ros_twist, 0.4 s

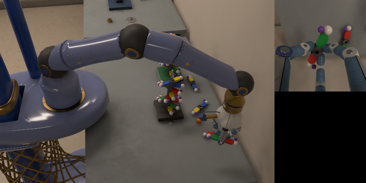R 610 -248 888, -1 -1 -100, 54 84 -1, 17, tips 0 -22 146, 10 7 144, -13 8 145. Base. Camera 229 -787 1675, 11 72 -69, 99 -15 0

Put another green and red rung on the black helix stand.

twist: {linear: {x: -0.035, y: 0.061, z: 0.096}, angular: {x: -0.02, y: 0.04, z: -0.66}}
gripper: {position: 0.002}
thumb: {thumb_x: 0.000, thumb_y: 0.000, thumb_z: 0.000}
index: {index_x: 0.000, index_y: 0.000, index_z: 0.000}
middle: {middle_x: 0.000, middle_y: -0.003, middle_z: 0.000}
cmd_vel: {linear: {x: 0.000, y: 0.000}, angular: {z: 0.000}}
